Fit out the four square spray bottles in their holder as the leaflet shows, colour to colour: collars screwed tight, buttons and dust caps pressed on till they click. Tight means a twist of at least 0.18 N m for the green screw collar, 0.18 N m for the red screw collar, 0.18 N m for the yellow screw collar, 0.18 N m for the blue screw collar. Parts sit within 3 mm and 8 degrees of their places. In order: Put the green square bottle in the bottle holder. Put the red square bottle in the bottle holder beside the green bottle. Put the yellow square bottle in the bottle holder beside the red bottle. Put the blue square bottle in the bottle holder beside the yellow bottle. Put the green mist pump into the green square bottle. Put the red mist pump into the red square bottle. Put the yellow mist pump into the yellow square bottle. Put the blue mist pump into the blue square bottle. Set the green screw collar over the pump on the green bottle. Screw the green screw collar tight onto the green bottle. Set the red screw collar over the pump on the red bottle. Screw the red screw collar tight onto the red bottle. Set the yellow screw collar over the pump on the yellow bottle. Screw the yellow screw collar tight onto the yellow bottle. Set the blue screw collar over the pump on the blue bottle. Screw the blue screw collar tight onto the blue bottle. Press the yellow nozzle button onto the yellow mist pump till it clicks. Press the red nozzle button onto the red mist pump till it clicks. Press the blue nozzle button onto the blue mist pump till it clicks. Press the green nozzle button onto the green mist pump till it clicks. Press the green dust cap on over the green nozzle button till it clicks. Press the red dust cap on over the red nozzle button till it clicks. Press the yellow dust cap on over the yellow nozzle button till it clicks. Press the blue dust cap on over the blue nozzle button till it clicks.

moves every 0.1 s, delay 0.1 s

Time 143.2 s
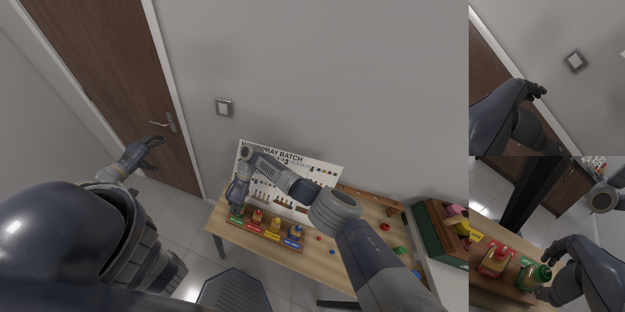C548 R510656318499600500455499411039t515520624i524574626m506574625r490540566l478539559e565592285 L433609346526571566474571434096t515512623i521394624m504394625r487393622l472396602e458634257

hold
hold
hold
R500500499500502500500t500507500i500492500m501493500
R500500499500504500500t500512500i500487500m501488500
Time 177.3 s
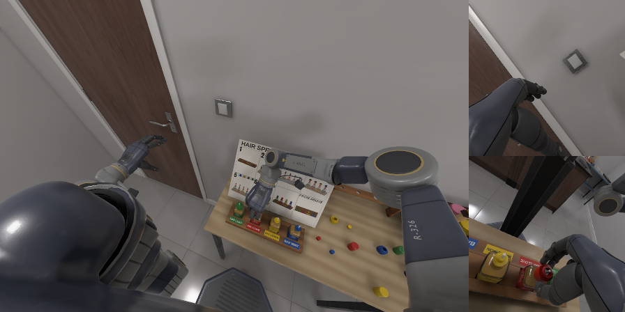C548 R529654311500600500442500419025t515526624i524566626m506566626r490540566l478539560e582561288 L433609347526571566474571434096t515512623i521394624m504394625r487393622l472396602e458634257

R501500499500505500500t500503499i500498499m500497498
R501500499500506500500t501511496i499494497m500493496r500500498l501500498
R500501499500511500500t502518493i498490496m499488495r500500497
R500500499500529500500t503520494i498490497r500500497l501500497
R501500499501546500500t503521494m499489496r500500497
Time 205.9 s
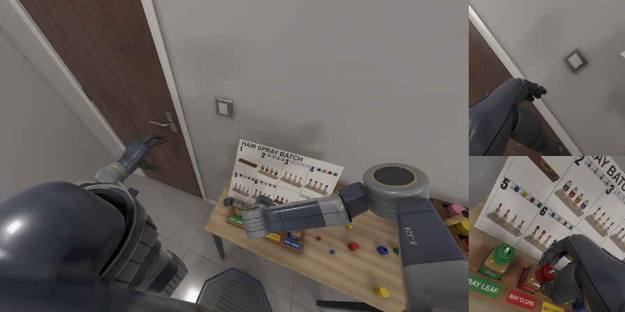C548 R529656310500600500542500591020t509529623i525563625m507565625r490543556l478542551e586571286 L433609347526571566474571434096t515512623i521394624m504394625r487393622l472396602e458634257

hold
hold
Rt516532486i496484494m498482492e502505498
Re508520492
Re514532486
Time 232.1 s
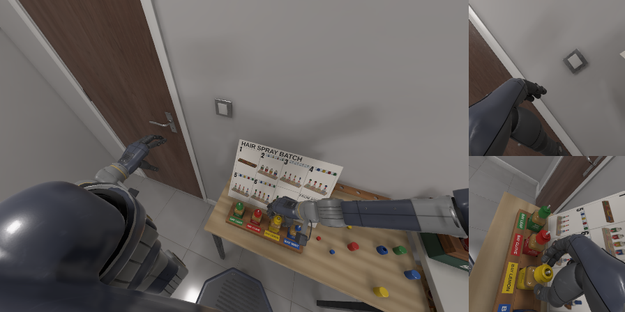C548 R547655303502600496425504566038t515520624i523573625m507573625r490540565l478539559e613544267 L433609347526571566474571434096t515512623i521394624m504394625r487393622l472396602e458634257

R500499500501491500500
R500499499500491501500e488492508
R500499499500490500500e496497503
R500500499500490500500
R501501498499491500500
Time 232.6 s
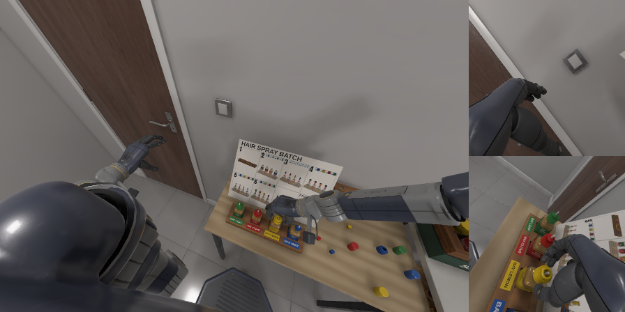C548 R547655304502600497414503550038t515520624i523573625m507573625r490540566l478539559e607539271 L432609347526571566474571434096t515512623i521394624m504394625r487393622l472396602e458634257

R501500498500490500500e496500503
R499499499501486500500
R498499500500471500500e493504508
R498499499500456500500e495514509
R500500499500450500500e499525508
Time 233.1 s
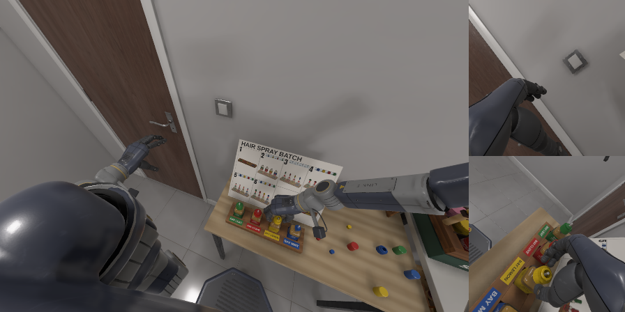C548 R546655304503600498401503514038t515520624i523573625m507573625r490540566l478539559e604540274 L432609347526571566474571434096t515512623i521394624m504394625r487393622l472396602e458634257

R501500499500449500500e500534508
R502499499500449499500e497539509
R501500498500453499500e490533511
R500500498500472500500
hold
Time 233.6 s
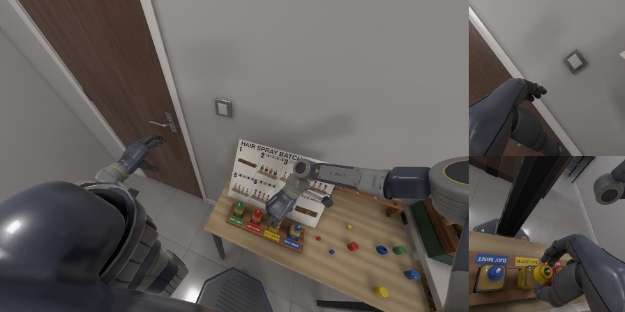C548 R547655304504600501428504431038t515520624i523573625m507573625r490540566l478539559e602556278 L432609347526571566474571434096t515512623i521394624m504394625r487393622l472396602e457634257

hold
hold
R501499499500502500500t500504500i500496500m500495500
R501499500500504500500t500511500i500489500m500488500
R500500499500505500500t500511500i500489500
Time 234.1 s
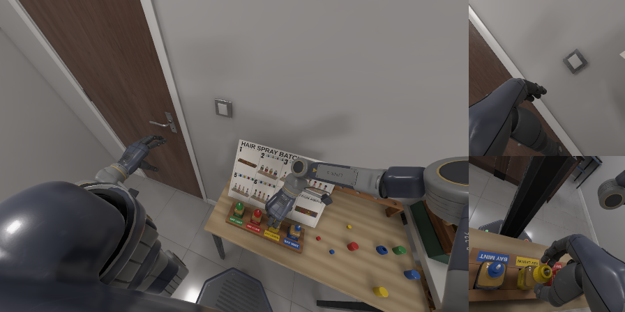C548 R547655304504600501428503431033t515522624i523570625m507570625r490540566l478539559e601557279 L432609347526571566474571434096t515512623i521394624m504394625r487393622l472396602e458634257

R500500498500505500500t500506500i500495500m500494500
R501500499500506500500t501504499i500499499m499498499
R501500499500511500500t502512496i499495498m499495497r500500497l501501498
R500500499500528500500t503520494i498491497m499490495
R500500499500546500500t503520493i498490497r500500497l501501497
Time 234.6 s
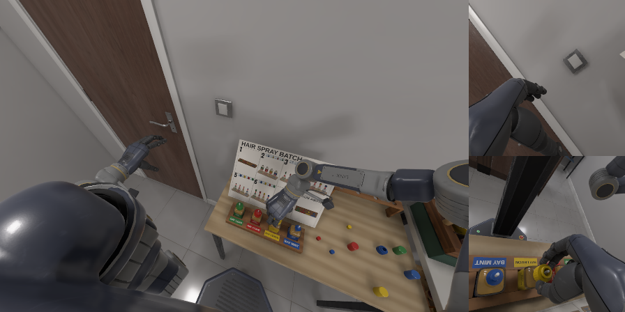C548 R547655304504600500417503445023t515527624i524566625m506565625r490540564l479539558e604557277 L433610347526571566474571434096t515512623i521394624m504394625r487393622l472396602e458634257

R500500499501554500500t502520494i499488497m500489496r500500497
R500500499501555500500l500500498
R500500499500554500500r500500497l500500498
R499500499500552500500i498490497r500500497l500500498
R499500499501540500500
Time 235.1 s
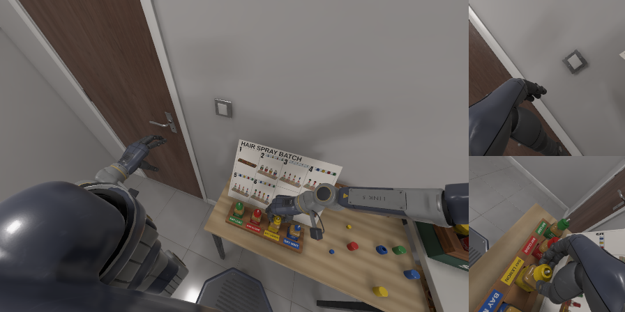C548 R547655304503600496409504541021t514528624i525564625m506564625r490540560l479540555e612547268 L432609347526571566474571434096t515512623i521394624m504394625r487393622l472396602e457634257

R499500499501527500500t504521494r500501497l500501498
R499500499500522500500e489495508
R500500499500521500500
R500501498500520500500r499501499l500501498e497504504
R498500499501529500500e504513502
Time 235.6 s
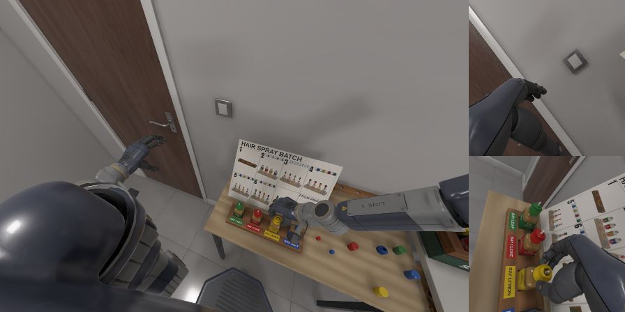C548 R547655304500600496441503581021t515528624i524564625m506564625r491541557l479541552e606539272 L432609347526571566474571434096t515512623i521394624m504394625r487393622l472396602e458634257

R498500500501542500500e511534499
R500501499500551499500i498490497r500501499e510546502
R500501498499554499500
R499501498500554500500e482545517
R498501499500554500500
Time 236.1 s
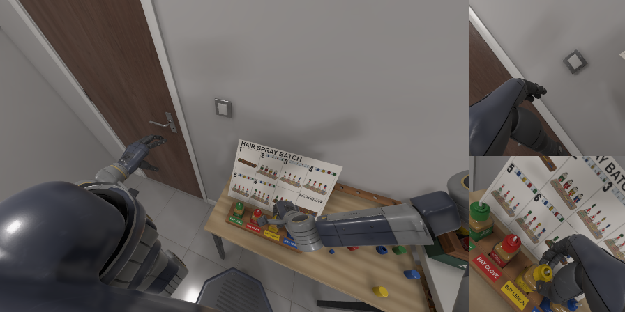C548 R547655304497600497523504597021t515528624i524564625m506563625r490543556l478542551e608557274 L432609347526571566474571434096t515512623i521394624m504394625r487393622l472396602e457634258

R498501499500555500500e473542515
R498501499500555500500e472536513
R498501499500541500500
R498501499500518500500
R499501499500504500500
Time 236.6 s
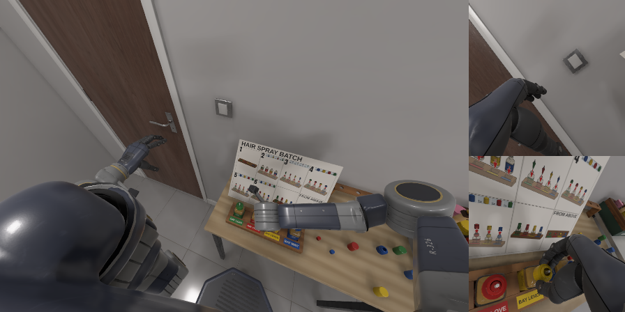C548 R547655303496600500589503545021t515528624i524565625m506564625r490543556l478542550e596576280 L433609347526571566474571434096t515512623i521394624m504394625r487393622l472396602e458634257

hold
Rt503520494m500491497
R499500500500502501500t501510498i499495499m500495499
R499500500500506500500t500499500i500501500m499500500
R500501500500495500500t500498500i500501500m500501500
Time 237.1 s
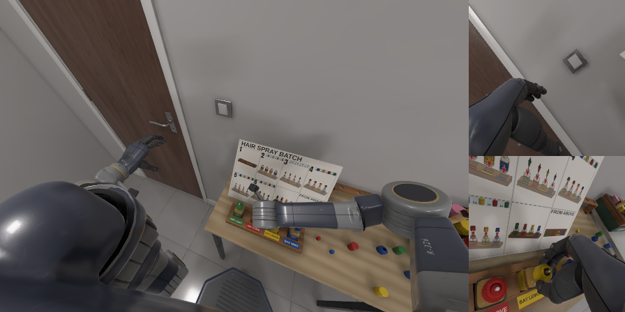C548 R547655303496600500591503541022t515527624i524565626m506564626r490543556l478542550e595577280 L432609347526571566474571434096t515512623i521394624m504394625r487393622l472396602e458634257

R500500500500475501500t500497500i500503500m500503500e511484497
R500500500501459501500t500497500i500504500m501504500
R500499500501451500500t500494500i500507500m500508500r500499502l500499502e523466491
R501499499500448500500t500496500i500505500m500507499r500499504l500499503e525460487
R501499499500447500500i499503500r500497505l501498506e529467478
